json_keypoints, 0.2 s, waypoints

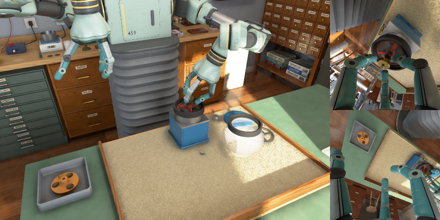R 497 -222 1136, 0 0 -100, -6 100 0, 82, tips 0 -101 137, 20 12 146, -20 11 146. L 457 70 969, -18 -43 -88, 33 82 -47, 42, tips 0 29 146, 25 -15 146, -25 -14 146. Base. Camera 1120 -246 1393, -80 26 -55, 33 94 -3
{"right": {"points": [497.1, -222.6, 1255.7, 500.1, -273.3, 1135.6, 494.2, -171.1, 1135.9], "thumb": [0.0, -101.3, 136.9], "index": [20.2, 11.5, 146.2], "middle": [-20.0, 11.4, 146.3]}, "left": {"points": [478.7, 121.9, 1074.5, 467.7, 95.2, 954.0, 447.2, 44.5, 983.0], "thumb": [0.0, 28.8, 146.3], "index": [25.5, -14.6, 146.4], "middle": [-24.9, -14.1, 146.0]}, "base": [0.0, 0.0, 0.000]}

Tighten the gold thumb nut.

{"right": {"points": [496.9, -222.6, 1255.8, 500.0, -273.1, 1135.6, 494.1, -171.1, 1136.0], "thumb": [0.0, -100.9, 137.2], "index": [19.7, 11.1, 145.7], "middle": [-19.7, 10.8, 145.6]}, "left": {"points": [478.8, 122.1, 1074.4, 467.0, 93.6, 955.0, 448.0, 46.4, 982.0], "thumb": [0.0, 24.8, 146.3], "index": [22.5, -12.6, 146.4], "middle": [-21.9, -13.1, 146.0]}, "base": [0.2, -0.1, 0.000]}
